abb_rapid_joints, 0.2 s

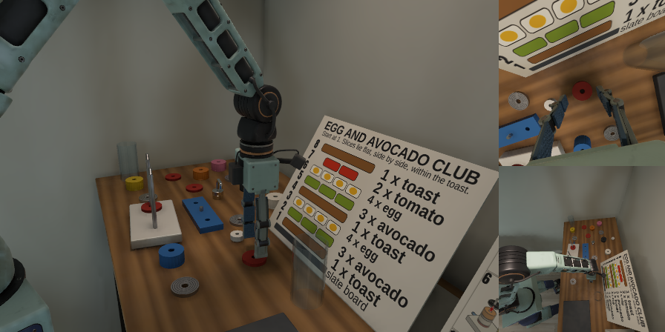R joints -5 37 -10 106 10 38 18, 508 -27 52, -1 0 -100, -49 -87 0, 68. Torso joints 405. Base. Camera 9 -483 452, 68 65 -34, 69 -73 1
MoveAbsJ [-4.6,36.6,-9.9,106.4,9.7,38.1,18.0], vmax, fine, tool0;
g_MoveTo 68.0;
Set_torso [404.6];
Set_base [0.0,0.0,0.0];

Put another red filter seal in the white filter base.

MoveAbsJ [-4.4,38.2,-9.6,106.3,9.9,36.6,17.9], vmax, fine, tool0;
